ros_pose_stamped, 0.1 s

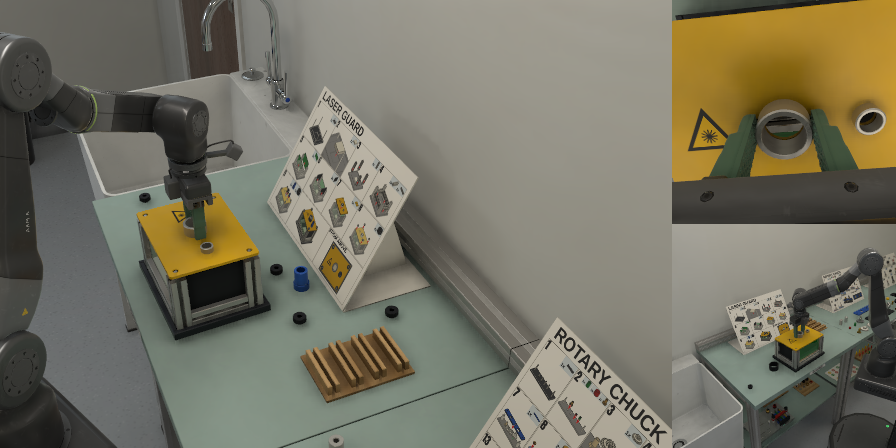R 511 88 1033, -1 0 -100, -35 -94 0, 44. Base. Camera -224 -1004 1923, 59 58 -57, 69 -72 -1
pose: {position: {x: 0.5114, y: 0.0881, z: 1.0328}, orientation: {x: -0.984, y: 0.177, z: 0.005, w: 0.000}}
gripper: {position: 0.0436}
base: {forward: 0.0000, left: 0.0000, turn_left: 0.000}

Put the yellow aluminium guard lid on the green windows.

pose: {position: {x: 0.5114, y: 0.0880, z: 1.0326}, orientation: {x: -0.984, y: 0.177, z: 0.005, w: 0.000}}
gripper: {position: 0.0336}
